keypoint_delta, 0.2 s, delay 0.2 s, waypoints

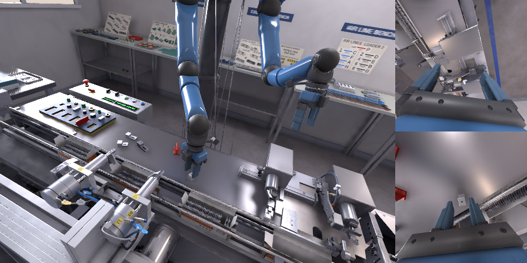R 47 576 535, 0 100 0, 65 1 -76, 36. L 437 339 591, 3 98 -21, 82 10 56, 94. Base. Camera 1523, 7 58 81, 99 -12 0

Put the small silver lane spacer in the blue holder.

R501500499501501498502501499 L499499501 B500500500
